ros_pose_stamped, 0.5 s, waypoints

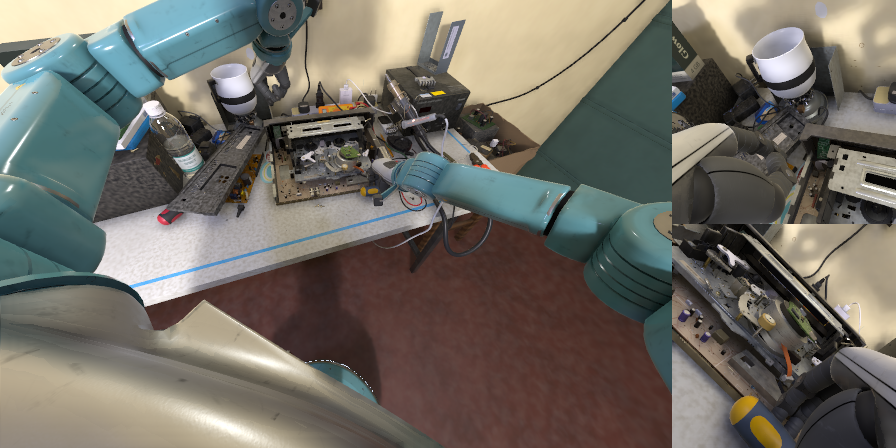R 622 129 22, 13 13 -98, 72 67 18, 21, tips 16 30 124, 22 67 126, 4 66 125. L 597 369 207, 26 -21 -94, -1 -98 21, 0, tips 33 -78 94, 28 -110 121, 5 -40 64. Camera 186 32 485, 50 26 -83, 45 -89 0
right_pose: {position: {x: 0.6221, y: 0.1286, z: 0.0220}, orientation: {x: 0.398, y: 0.913, z: 0.084, w: 0.036}}
right_gripper: {position: 0.0214}
right_thumb: {thumb_x: 0.0155, thumb_y: 0.0301, thumb_z: 0.1241}
right_index: {index_x: 0.0216, index_y: 0.0672, index_z: 0.1259}
right_middle: {middle_x: 0.0044, middle_y: 0.0657, middle_z: 0.1249}
left_pose: {position: {x: 0.5974, y: 0.3690, z: 0.2070}, orientation: {x: 0.986, y: 0.009, z: 0.130, w: 0.105}}
left_gripper: {position: 0.0000}
left_thumb: {thumb_x: 0.0326, thumb_y: -0.0782, thumb_z: 0.0944}
left_index: {index_x: 0.0284, index_y: -0.1098, index_z: 0.1213}
left_middle: {middle_x: 0.0051, middle_y: -0.0402, middle_z: 0.0640}

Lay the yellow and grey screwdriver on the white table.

right_pose: {position: {x: 0.6068, y: 0.1343, z: 0.0576}, orientation: {x: 0.394, y: 0.915, z: 0.077, w: 0.038}}
right_gripper: {position: 0.0066}
right_thumb: {thumb_x: 0.0174, thumb_y: 0.0492, thumb_z: 0.1182}
right_index: {index_x: 0.0206, index_y: 0.0505, index_z: 0.1210}
right_middle: {middle_x: 0.0039, middle_y: 0.0600, middle_z: 0.1232}
left_pose: {position: {x: 0.5975, y: 0.3693, z: 0.2069}, orientation: {x: 0.986, y: 0.009, z: 0.129, w: 0.105}}
left_thumb: {thumb_x: 0.0327, thumb_y: -0.0788, thumb_z: 0.0946}
left_index: {index_x: 0.0284, index_y: -0.1099, index_z: 0.1213}
left_middle: {middle_x: 0.0051, middle_y: -0.0407, middle_z: 0.0638}
